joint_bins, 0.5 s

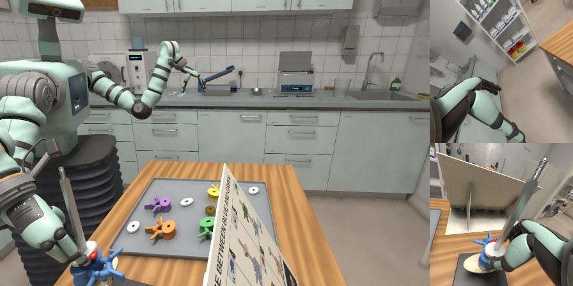R joints -1 40 69 107 83 -121 67, 267 -669 1013, 35 20 -91, 47 -88 -1, 18, tips 13 17 104, 13 60 105, 5 37 56. L joints 66 -15 26 108 42 -160 54, 535 167 1109, 0 0 -100, -100 0 0, 81, tips 13 10 103, 18 -89 104, 3 -90 105. Torso joints 268. Base. Camera 417 -988 1305, 17 91 -37, 98 -19 -1

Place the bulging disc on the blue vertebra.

131 122 128 127 122 131 121 10 128 128 128 128 128 128 128 128 128 127 128 127 128 128 129 128 255 128 128 128 128 128 128 128 128 128 129 128 128 128
